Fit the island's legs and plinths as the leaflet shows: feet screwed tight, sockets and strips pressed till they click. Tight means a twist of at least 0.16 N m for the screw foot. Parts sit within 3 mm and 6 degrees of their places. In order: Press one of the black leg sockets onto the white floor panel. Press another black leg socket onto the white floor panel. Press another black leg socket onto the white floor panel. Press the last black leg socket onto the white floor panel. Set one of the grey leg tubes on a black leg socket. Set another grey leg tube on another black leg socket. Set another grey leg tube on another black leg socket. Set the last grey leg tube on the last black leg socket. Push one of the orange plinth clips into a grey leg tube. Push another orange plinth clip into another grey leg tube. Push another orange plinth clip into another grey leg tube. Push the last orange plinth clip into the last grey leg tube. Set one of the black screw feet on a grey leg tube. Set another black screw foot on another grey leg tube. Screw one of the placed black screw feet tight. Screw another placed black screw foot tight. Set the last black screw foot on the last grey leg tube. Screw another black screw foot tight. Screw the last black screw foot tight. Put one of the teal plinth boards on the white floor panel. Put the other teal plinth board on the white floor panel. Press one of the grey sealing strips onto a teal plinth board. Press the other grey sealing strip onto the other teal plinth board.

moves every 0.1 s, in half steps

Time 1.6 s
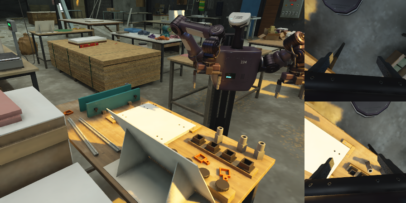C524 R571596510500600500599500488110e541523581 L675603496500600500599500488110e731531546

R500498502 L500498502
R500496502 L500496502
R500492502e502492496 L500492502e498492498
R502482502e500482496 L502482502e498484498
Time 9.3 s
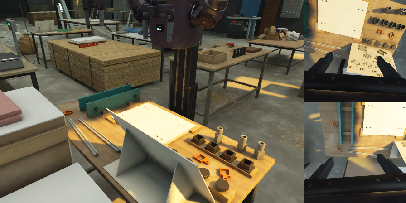C524 R426521537500600500576500435110e440448613 L504528467500600500576500435110e578457478

R493500512500496500500
R491500517500492502500e508496507
R488500523500490504500e511492511
R486498529500488504500e511492513
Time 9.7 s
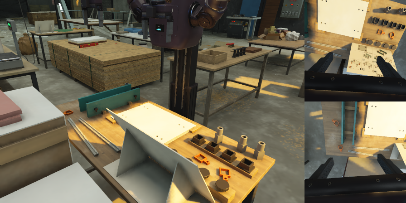C524 R423522540499600500579501439110e441447615 L504529467500600500576500435110e578457478

R482500533500486502500e511494517
R476502536500486502500e515494521
R471502542500486504500e516494527
R469504546498484506500e516496531
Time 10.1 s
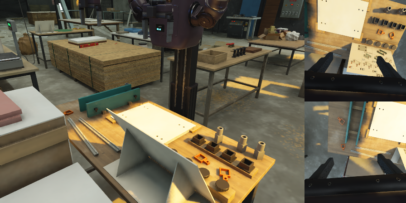C524 R418522548497600500586503448110e445446622 L504529467500600500576500435110e578457478

R466506552498486506500e518498535
R466508556498488506500e518502537
R468512558496488506500e519504541
R470518560494486504500e519506545
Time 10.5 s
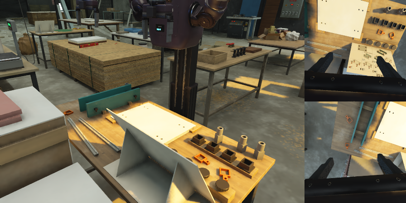C524 R410524560493600496590505458110e449447632 L504529467500600500576500435110e578457478

R472522560494486504500e519510547
R478526559492486503500e519514547
R486530557490482501500e521518551
R494536554488480501500e521522551
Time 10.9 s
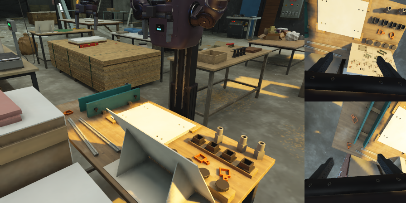C524 R405531572493599489595504469110e454450644 L504528467500600500576500435110e578457478

R501542550486480501500e519528551
R507544543486480501500e517532549
R512548537486480501500e515536547
R509552539488480503500e515538545
